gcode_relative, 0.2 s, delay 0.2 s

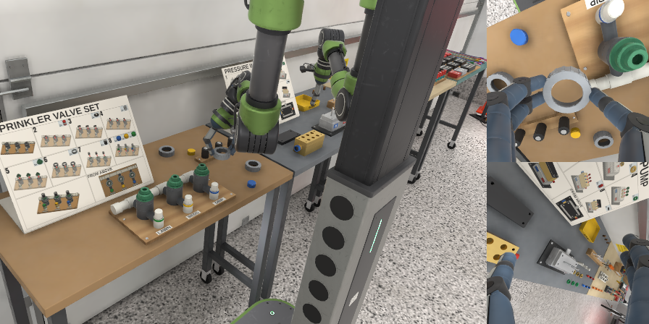R 388 -486 259, 53 -46 -71, 53 -47 71, 126, tips 0 -75 146, 12 74 147, -12 74 147. L 387 9 125, 0 0 -100, 43 90 0, 49, tips 0 33 145, 12 -33 147, -12 -33 147. Camera -433 893 792, 55 -67 -50, -73 -67 11

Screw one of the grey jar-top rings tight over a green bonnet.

T2 G91 G1 X-1.4 Y27.0 Z1.6 A-0.2 B0.0 C3.5 S34.5
